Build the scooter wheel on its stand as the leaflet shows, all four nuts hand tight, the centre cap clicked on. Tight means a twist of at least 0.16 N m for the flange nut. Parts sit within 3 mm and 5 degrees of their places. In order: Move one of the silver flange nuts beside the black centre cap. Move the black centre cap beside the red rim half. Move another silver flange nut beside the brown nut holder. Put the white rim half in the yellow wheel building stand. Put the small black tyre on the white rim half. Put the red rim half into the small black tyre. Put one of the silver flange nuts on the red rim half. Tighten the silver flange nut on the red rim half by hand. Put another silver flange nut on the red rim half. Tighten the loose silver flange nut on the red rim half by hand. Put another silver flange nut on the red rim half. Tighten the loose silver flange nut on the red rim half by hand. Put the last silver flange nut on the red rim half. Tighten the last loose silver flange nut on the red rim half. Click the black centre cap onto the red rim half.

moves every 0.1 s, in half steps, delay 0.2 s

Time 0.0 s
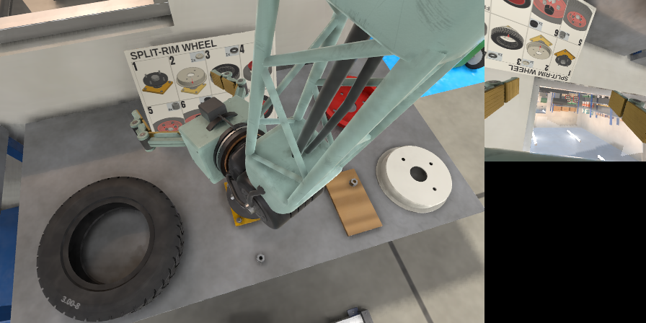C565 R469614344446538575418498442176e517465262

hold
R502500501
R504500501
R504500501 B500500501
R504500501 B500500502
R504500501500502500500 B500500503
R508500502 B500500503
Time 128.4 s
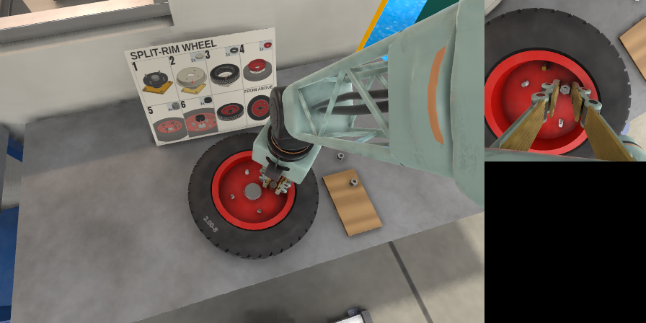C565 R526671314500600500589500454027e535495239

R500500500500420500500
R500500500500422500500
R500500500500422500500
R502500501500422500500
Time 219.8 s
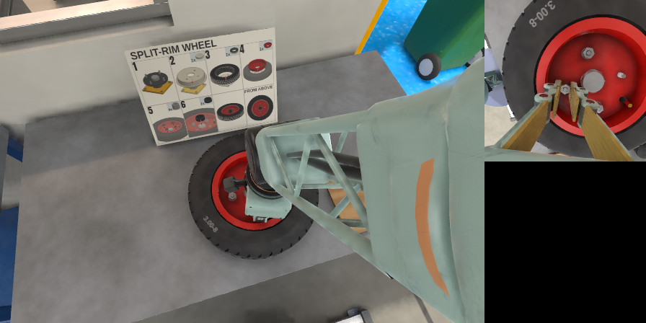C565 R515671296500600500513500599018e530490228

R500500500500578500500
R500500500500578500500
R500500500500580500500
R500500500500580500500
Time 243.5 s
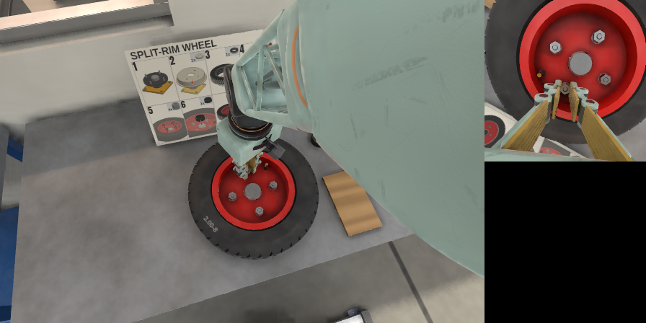C565 R508670325500600500417500444018e526500245

R500500500500500500500
R500500500500490500500
R500500500500458500500
R498500499500430500500
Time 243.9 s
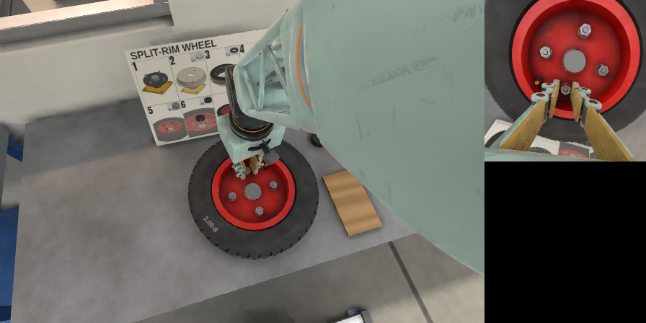C565 R508670325500600500409500459027e526500245

R500500500500420500500
R500500500500420500500
R500500500500420500500
R500500500500420500500
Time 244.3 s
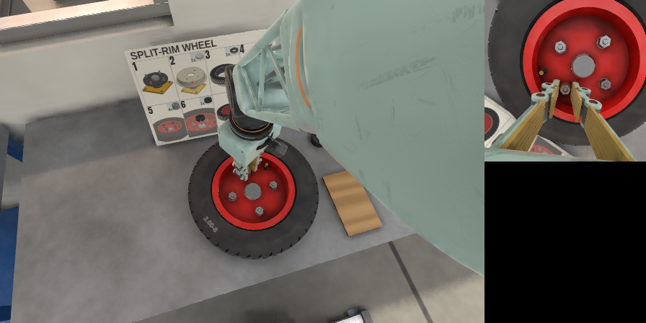C565 R508670325500600500436500424027e526500245

R500500500500420500500
R500500500500420500500
R500500500501420498500
R500500500501420498500
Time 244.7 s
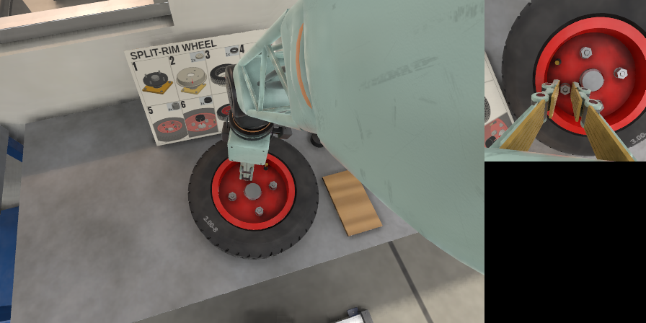C565 R508670325500600500492500400027e526500245

R500500500500420500500
R500500500500420500500
R500500500500420500500
R500500500498420499500
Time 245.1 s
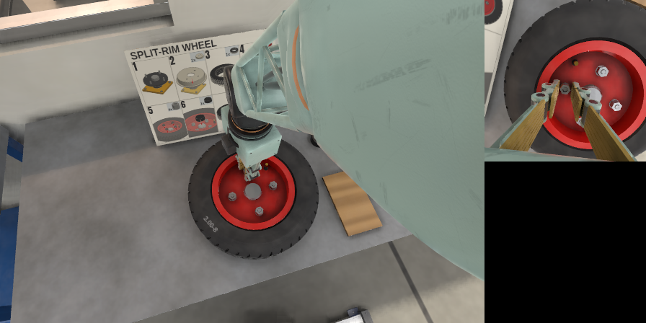C565 R508670325500600500551500414027e526500245

R500500500498420499500
R500502500500420500500
R500500500500420500500
R500500500500420500500
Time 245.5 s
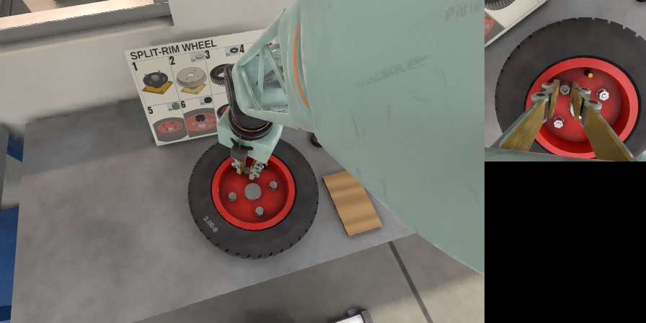C565 R508670325500600500592500460027e526500245

R500500500500420500500
R500500500500420500500
R500500500500420500500
R500500500500420500500
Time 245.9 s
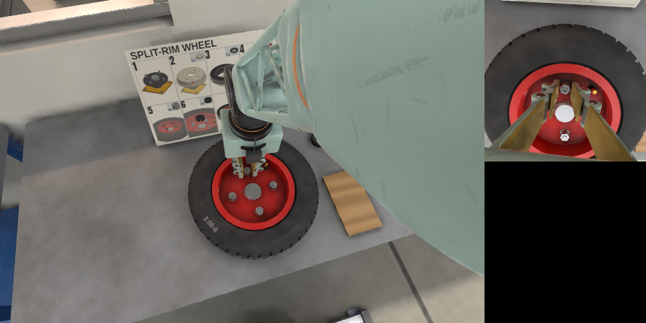C565 R508670325500600500598500520027e526500245

R500500500500420500500
R500500500500420500500
R500500500500420500500
R500500500500420500500
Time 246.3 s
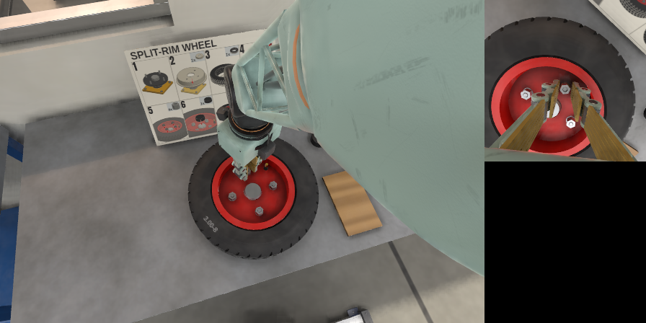C565 R508670325500600500568500573027e526500245

R500500500500420500500
R500500500500420500500
R500500500500420500500
R500500500500420500500
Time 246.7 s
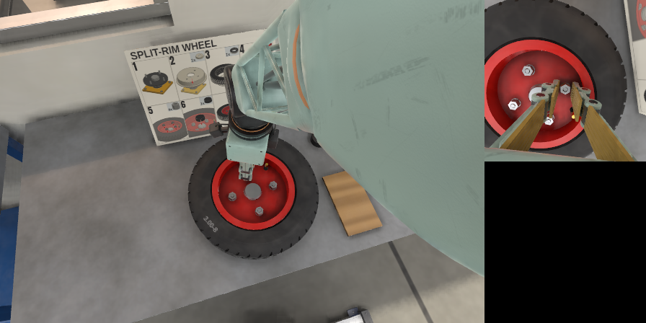C565 R508670325500600500513500599027e526500245

R500500500500420500500
R500500500500420500500
R500500500500420500500
R500500500500434500500
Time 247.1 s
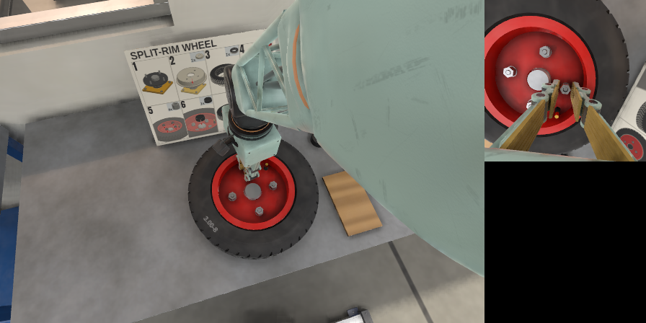C565 R508670325500600500452500588027e526500245

R500500500500468500500
hold
hold
R500500500500502500483
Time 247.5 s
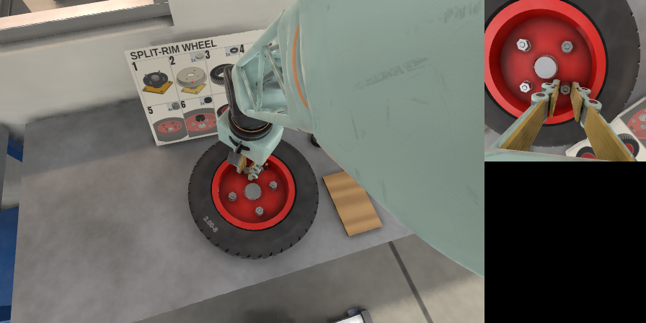C565 R508670325500600500419500558027e525500245

R500500500500500500500
hold
hold
hold
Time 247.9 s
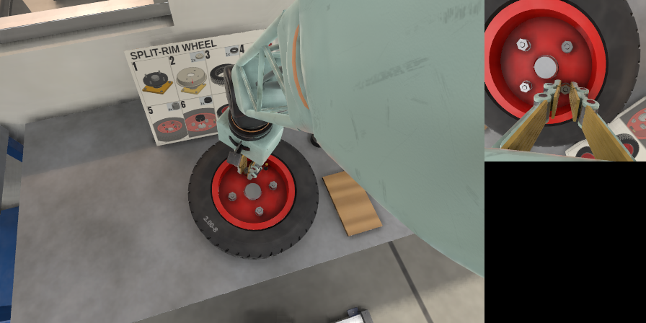C565 R508670325500600500419500558019e525500245

hold
R500500500500534500500
R500500500500570500500
R500500500500582500500
R500500500500580500500
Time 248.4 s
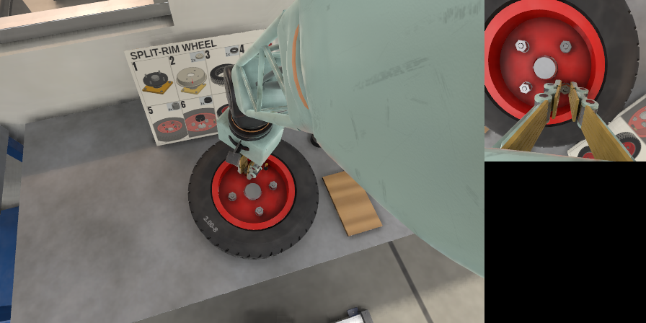C565 R508670325500600500425500566018e525500245

R500500500500580500500
R500500500500580500500
R500500500500580500500
R500500500500580500500
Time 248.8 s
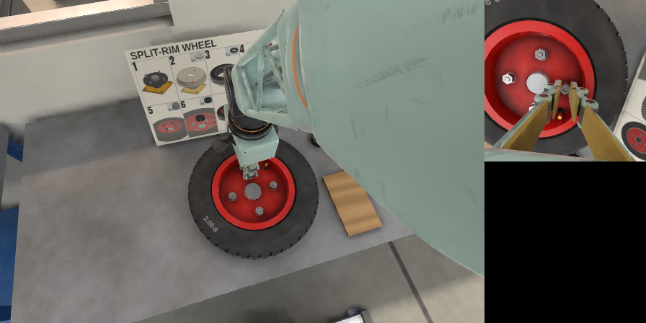C565 R508670325500600500478500598018e525500245

R500500500500580500500
R500500500500580500500
R500500500500580500500
R500500500500580500500
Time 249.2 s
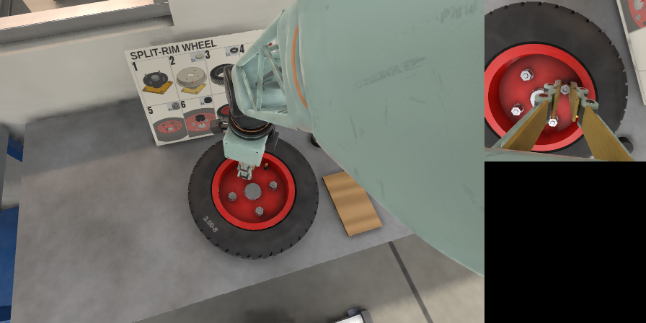C565 R508670325500600500539500592018e525500245

R500500500500580500500
R500500500500580500500
R500500500500580500500
R500500500500580500500
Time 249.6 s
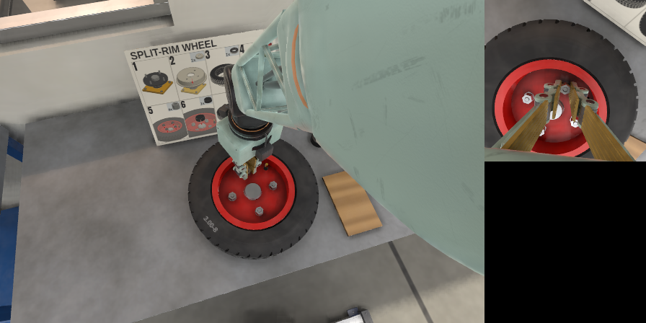C565 R508670325500600500585500552018e525500245

R500500500500580500500
R502500501500580500500
R502500501500580500500
R500500500500580500500
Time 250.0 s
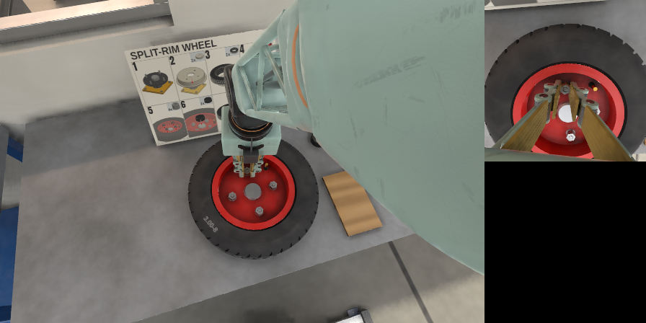C565 R508670325500600500600500493018e525500245

R500500500500578500500
R500500500500580500500
R502500501500580500500
R502500501500580500500
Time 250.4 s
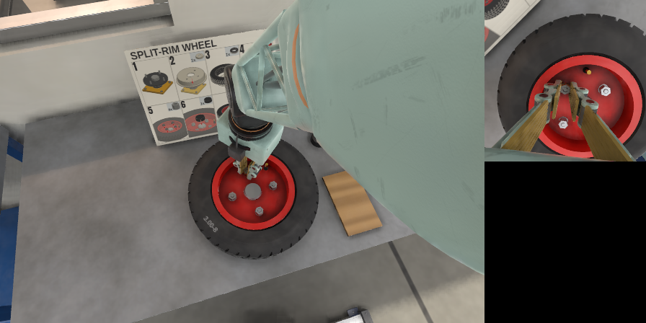C565 R508670325500600500578500437018e526500245

R502500501500580500500
R500500500501580498500
R500500500501580498500
R502500501500580500500
